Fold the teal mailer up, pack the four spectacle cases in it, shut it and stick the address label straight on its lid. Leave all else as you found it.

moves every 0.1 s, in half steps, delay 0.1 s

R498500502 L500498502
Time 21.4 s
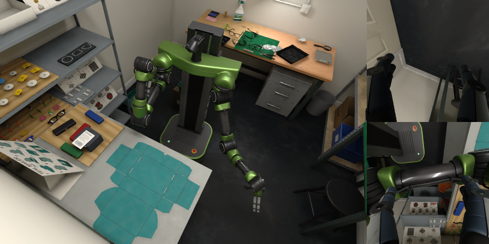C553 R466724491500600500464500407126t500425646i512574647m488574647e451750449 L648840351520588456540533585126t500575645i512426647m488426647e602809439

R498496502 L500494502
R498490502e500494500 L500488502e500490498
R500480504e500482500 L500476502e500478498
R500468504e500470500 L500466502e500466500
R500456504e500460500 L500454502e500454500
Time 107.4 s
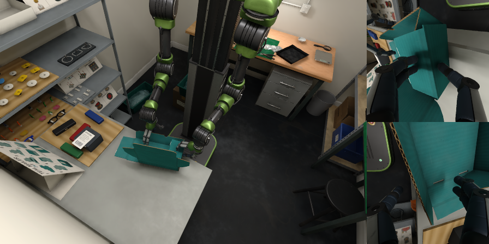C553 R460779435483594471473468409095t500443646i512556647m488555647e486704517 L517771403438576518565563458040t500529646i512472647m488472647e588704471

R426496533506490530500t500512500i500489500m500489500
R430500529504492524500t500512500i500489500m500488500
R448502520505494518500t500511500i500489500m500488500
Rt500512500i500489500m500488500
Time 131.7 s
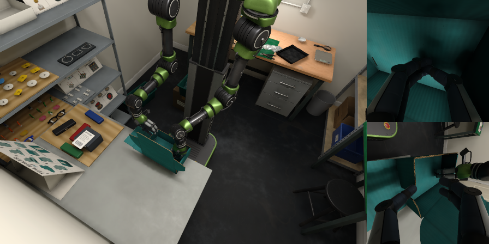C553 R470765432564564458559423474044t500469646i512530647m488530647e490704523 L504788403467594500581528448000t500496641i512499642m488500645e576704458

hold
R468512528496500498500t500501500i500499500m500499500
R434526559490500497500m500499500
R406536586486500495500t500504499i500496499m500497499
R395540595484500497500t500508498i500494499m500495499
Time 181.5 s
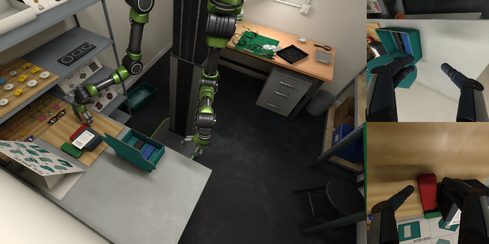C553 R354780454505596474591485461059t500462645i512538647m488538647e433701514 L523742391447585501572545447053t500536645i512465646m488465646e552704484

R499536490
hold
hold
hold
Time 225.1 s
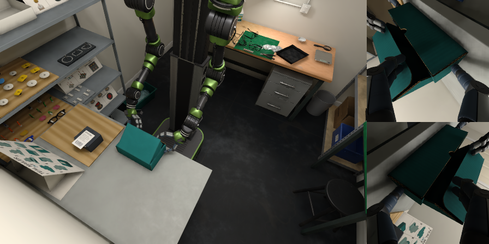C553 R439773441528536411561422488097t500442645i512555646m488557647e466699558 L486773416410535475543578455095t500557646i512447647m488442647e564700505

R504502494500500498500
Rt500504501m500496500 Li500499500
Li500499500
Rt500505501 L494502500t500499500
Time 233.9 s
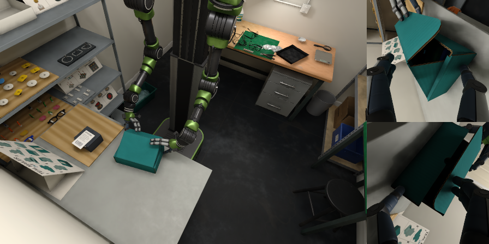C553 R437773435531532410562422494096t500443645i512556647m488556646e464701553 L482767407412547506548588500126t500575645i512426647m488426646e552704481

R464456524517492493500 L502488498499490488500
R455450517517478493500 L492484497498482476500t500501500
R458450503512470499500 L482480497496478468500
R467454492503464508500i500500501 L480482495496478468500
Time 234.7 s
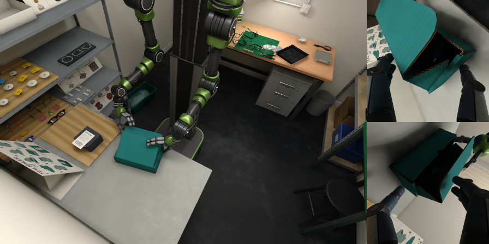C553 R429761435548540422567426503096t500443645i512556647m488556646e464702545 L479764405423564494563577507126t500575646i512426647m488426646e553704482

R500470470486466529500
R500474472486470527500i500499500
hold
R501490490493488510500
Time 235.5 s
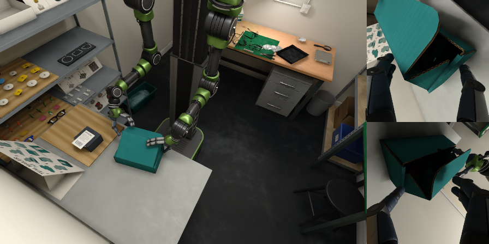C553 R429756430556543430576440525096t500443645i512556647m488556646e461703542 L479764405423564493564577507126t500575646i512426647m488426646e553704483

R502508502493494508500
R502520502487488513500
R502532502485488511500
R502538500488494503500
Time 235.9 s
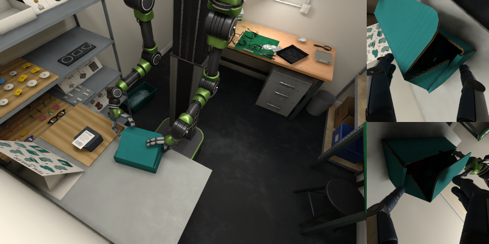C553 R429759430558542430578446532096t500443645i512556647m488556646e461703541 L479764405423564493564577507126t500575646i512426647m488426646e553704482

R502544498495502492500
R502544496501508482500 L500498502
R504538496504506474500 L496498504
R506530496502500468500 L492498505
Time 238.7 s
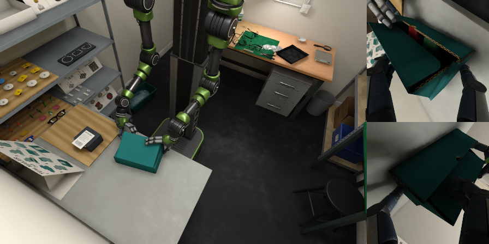C553 R433775426546537419573433512092t500442645i512556647m488547648e458704540 L477769408427568492568573493126t500575645i512421645m488426646e554704483

Rm500505500 Li500507503
Rm500506499 Li500508503
Rm500507499 L494508506i500508504
Rm500507499 Li500509504
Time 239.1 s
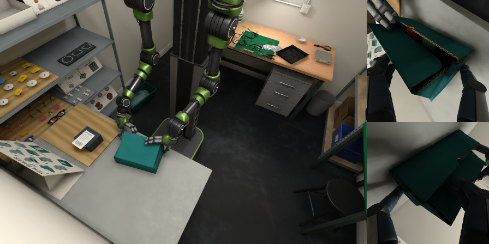C553 R433775426546537419575434512095t500442645i512556647m488552647e459704540 L477770408427568492569572492126t500575645i512422645m488426646e554704483

Rm500506500 Li500510504
Li500510504
Rt500507501m500503500 Li500510504
Rm500501500 Li500511504
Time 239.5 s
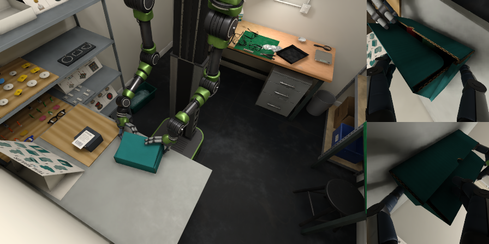C553 R433775426546537419575434512098t500442645i512556647m488558647e459704540 L477770408427568492569572492126t500575645i512423645m488426646e554704483

hold
Rm500499500 Li500511504
R506500500 L496508504i500512504
R501498512m500498500 L502508502i500512505
R492492528m500497501 L508508501
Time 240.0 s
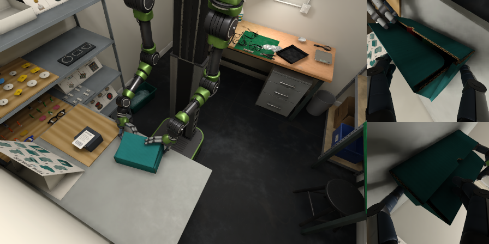C553 R433775427546537419575434512098t500442645i512556647m488559646e459704540 L477770408427568492569572492126t500575645i512424646m488426646e554704483

R479482539 L516508499500502502500i500512505
R465470542502500496500t500506501m500496501 L518508499496502498500t500493503i500511504
R447456538506500496500t500500501 L520508503487502489500t500495502i500510503
R432444531512500495500t500496499 L519510509477502478500t500498501
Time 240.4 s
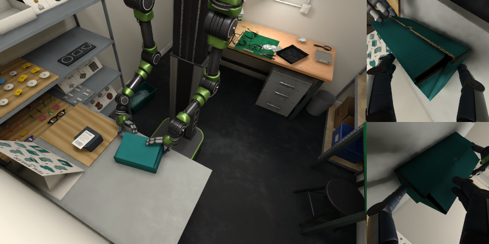C553 R430773432546537420573433511090t500449646i512556647m488556647e462703543 L479771408428569492569572491125t500569648i512428648m488426646e554704484

R418432524520500495500t500495499 L519512511474502468500t500503499i500507502
R417428518525500494500t500496499 L519514509475504460500t500506497i500505501
R437446512 L518518507475504456500t500506497i500503500
L516520505477504456500
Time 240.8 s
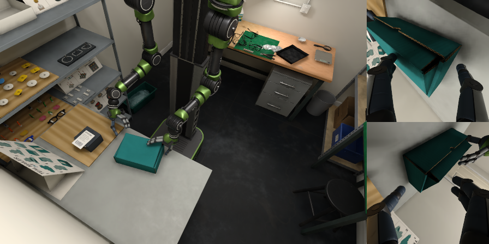C553 R416762436548544424571430504095t500443646i512556647m488556647e461704538 L482773408442579483581555480126t500573646i512430648m488426646e556704485

R486488503 L512520505479502460500i500502500
R496494502502500500500 L510520507482502467500t500501500
L505520508
L503520508493502481500i500516507
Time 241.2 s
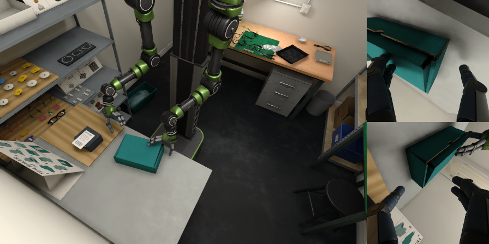C553 R415760436548545425571429502095t500443646i512556647m488556647e460704537 L484774408453585475588542476126t500575645i512418642m488426646e556704484

L498508502i500513506
Li500510504
Li500509504
hold
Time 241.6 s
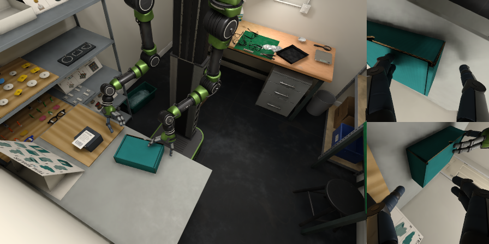C553 R414760436548546425571429502095t500443646i512556647m488556647e460704538 L484776409458587474590536474126t500575646i512427647m488426646e556704483

hold
hold
hold
hold
R502500500 Li500509503
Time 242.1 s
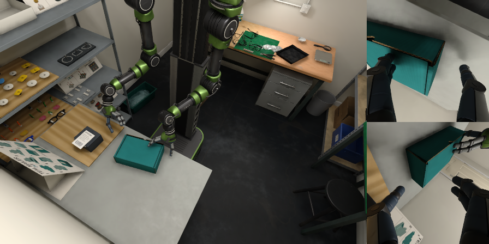C553 R414760436548546425571429502095t500443646i512556647m488556647e460704537 L484776409458587474590536474126t500575646i512427647m488426646e556704483

hold
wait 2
R508472505502496502500t500504500i500495500m500496500 L508474503i500508502
R513444509504490504500t500509500i500491500m500492500 L514442503
R519420513506486506500t500512500i500488500m500489500 L514404499
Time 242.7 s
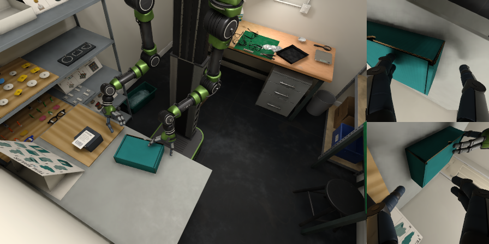C553 R415757436549547426571430503088t500447646i512552647m488552647e461704538 L485773409458587474590535474126t500575646i512432649m488426646e556704484

R521410516505484508500t500511500i500488500m500489500 L508380495502500502500t500496500i500501499m500504501
R523408518505484508500t500511500i500488500m500489500 L485376491505506508500t500496501i500497499
R523408516506484506500t500512500i500488500m500488500 L455384489513510517500t500490503i500502500m500509502
R521408516508484507500t500512500i500488500m500488500 L419398484518518523500t500496500i500501499m500504500
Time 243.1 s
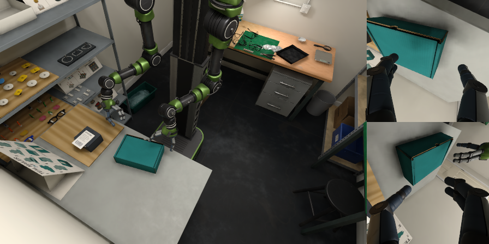C553 R418744439552551432574433507060t500461646i512538647m488539647e462703540 L483755408455586477588539474121t500570647i512433648m488431647e556704484

R521408516508484507500t500512500i500488500m500488500 L393410480524522530500t500494498i500505498m500507499
R521408516508484507500t500512500i500488500m500488500 L379418479528524534500t500493498i500507498m500509499
R521408516506484506500t500504499i500497499m500497499 L375420479530526536500t500491499i500509499m500510499
R521408516506482506500t500512497i500491498m500490498 L373420481530526536500t500489500i500511500m500511500
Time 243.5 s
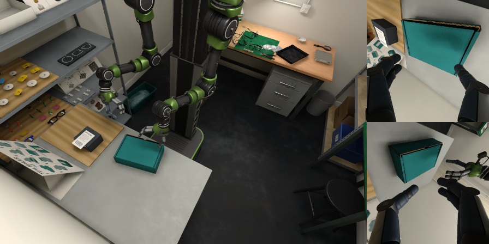C553 R422729441556556439576435510034t500474646i512525647m488526647e461703539 L465741405440580495577557471102t500561646i512442647m488442647e545704473

R523408516506482506500t500505500i500495500m500495500 L373420481528526536500t500495501i500504501m500503501
R523408516506482506500i500497501 L373422481527526538500t500485501i500511501m500511501
R523412516506484506500t500502501i500497501m500497501 L373422481529526538500t500495500i500506500m500506500
R515434511t500504500i500496500m500495500 L373422481529526538500t500491499i500509499m500510499
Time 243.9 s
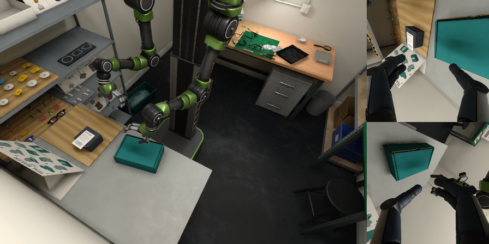C553 R425714444559561446577438515023t500480645i512520647m488521647e458704537 L442728403425563519558577472078t500548646i512453647m488452647e533700460

Rt500505500i500495500m500495500 L371422481530526536500t500491499i500510499m500510499
R506484504502496502500t500504500i500495500m500495500 L371422481530524536500t500490500i500511500m500511500
Rt500504500i500495500m500495500 L371422481530524536500t500488500i500512500m500512500
Rt500504500i500495500m500495500 L371424481527524538500t500488500i500512500m500512500
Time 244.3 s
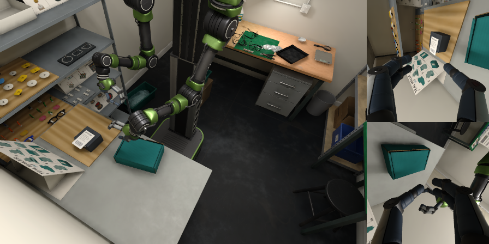C553 R426711444559562448578439516013t500485645i512515647m488515647e457704535 L424717400419546536541589478057t500538646i512463647m488463647e520693446

Rt500504500i500495500m500495500 L379428481528524536500i500508500m500508500
Rt500504500i500495500m500495500 L411446488520516525500t500491498i500507499m500507499
Rt500504500i500495500m500495500 L450468494511508515500t500497500i500503500m500503500
Rt500504500i500495500m500495500 Lt500493499i500505499m500505499
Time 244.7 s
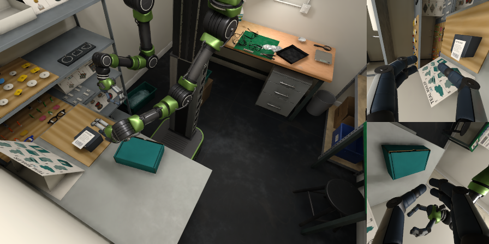C553 R426711444559562448578439516001t500490645i512509647m488509647e457704535 L407707398418528550524596486037t500527645i512473646m488472646e509682436

Rt500504500i500495500m500494500 L498494502t500486496i500511497m500511497
Rt500503499i500497499m500497499 Lt500497500i500503500m500502500
Rt500511495i500491496m500491496 Lt500505501i500498501
Rt500519489i500485492m500485492 Lm500496502
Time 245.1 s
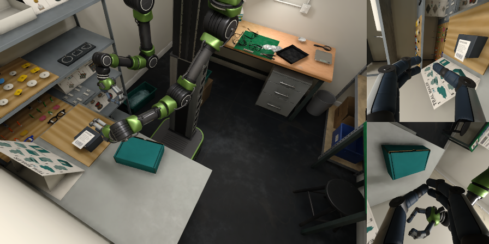C553 R426711444559562448578439516000t500496644i512504645m488504646e457704535 L407707399418527550524596486030t500524645i512476646m488476646e509682435

Rt500523486i500482490m500481490 Lt500505501
Ri500483491m500483491
Rt500518488 L504500502
Rt500518489 L504500502
hold
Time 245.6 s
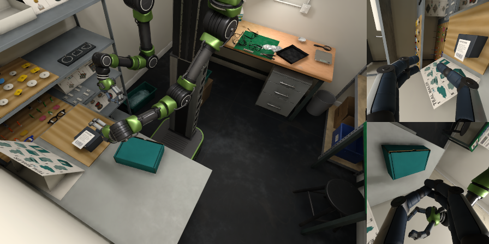C553 R426711444559562448578439516000t500499642i512502644m488502645e457704535 L407707398418528550524596486034t500527645i512475646m488475647e509682435

hold
B500499500
B504491500
B510478500
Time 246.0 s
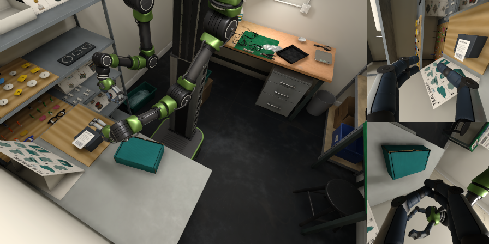C553 R426711444559562448578439516000t500500642i512502644m488501645e456704535 L407707398418527550523596486034t500527645i512474646m488475647e508682436

B516464500
B521454501
B523450501
B521454500
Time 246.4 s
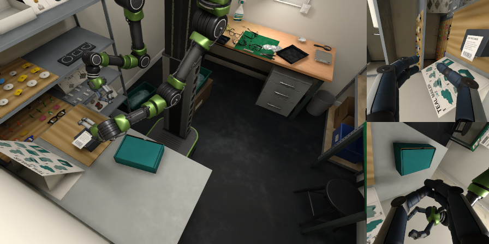C553 R402711445560562448577439516000t500500642i512501644m488501645e436704536 L383708400418528550524596486034t500527645i512474646m488475647e488682436

B516464500
B509479500
hold
hold
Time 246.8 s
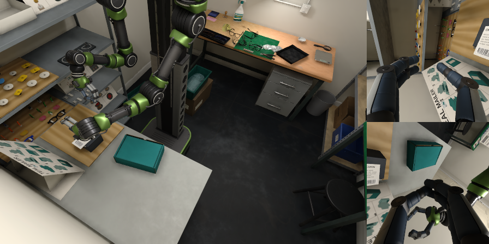C553 R393711446560561449577439517000t500500642i512501644m488501645e425704537 L374708400418528550524596486034t500527645i512474646m488475647e478683438

hold
hold
hold
hold
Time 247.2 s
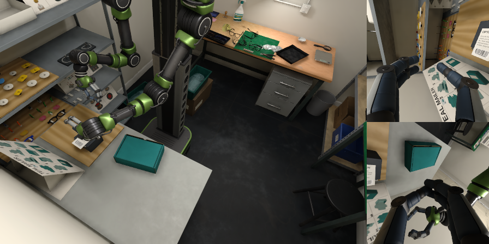C553 R396711446559562449578439516000t500500642i512501644m488501645e426704537 L377707400418527550523596486034t500527645i512474646m488475647e478682437

hold
hold
R510496503500500500500
hold
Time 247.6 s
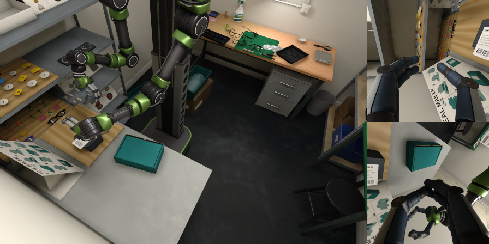C553 R394711446559562448578439517000t500500642i512501644m488501645e425704537 L376707400418528550524596486034t500527645i512474646m488475647e477682438

hold
hold
hold
hold
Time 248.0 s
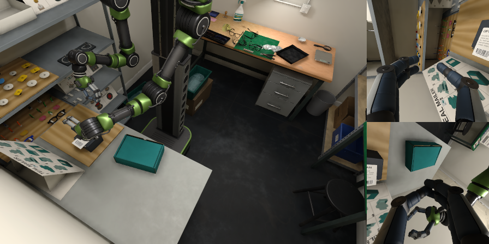C553 R395711446560562449577439516000t500500642i512501644m488501645e425704537 L376707400418528550524596486034t500527645i512474646m488475647e478682437

R502504502 L504504502
R504514502e498516498 L504514502e498514498
R504528502e498530498 L504528502e498528498
R504542502e498546498 L502542502e498544498
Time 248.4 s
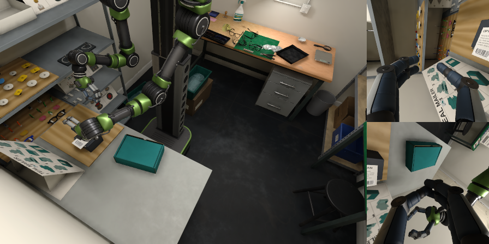C553 R395713446560562449577439516000t500500642i512501644m488501645e426706537 L376709400418528550524596486034t500527645i512474646m488475647e478684437

R502556500e500554500 L502554500e498552498
R500568500e502558502 L502568500e500556498
R502568502e502558502 L502566502e500558498
R502562502e500558500 L502562502e498556498
